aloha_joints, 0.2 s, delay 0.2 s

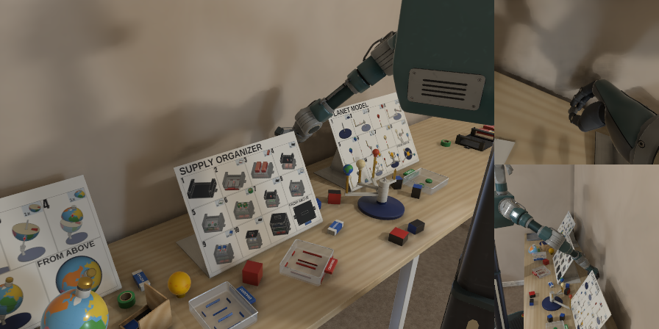R joints 53 50 -100 66 25 -34 95, 569 -388 84, 0 0 -100, 88 -47 0, 11, tips 15 34 124, 23 60 125, 6 60 125, -10 43 56, -22 42 51. Torso joints 905. Base. Camera -50 750 709, 51 -74 -44, -83 -56 -2
[0.933, 0.874, -1.737, 1.151, 0.429, -0.588, 1.653, 0.11, 0.015, 0.034, 0.124, 0.023, 0.060, 0.125, 0.006, 0.060, 0.125, -0.010, 0.043, 0.056, -0.022, 0.042, 0.051, 0.905, 0.000, 0.000, 0.000]

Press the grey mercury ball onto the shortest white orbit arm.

[0.969, 1.002, -1.713, 1.344, 0.444, -0.691, 1.650, 0.00, 0.016, 0.045, 0.121, 0.022, 0.054, 0.123, 0.006, 0.055, 0.122, -0.011, 0.042, 0.056, -0.022, 0.042, 0.051, 0.905, 0.000, 0.000, 0.000]
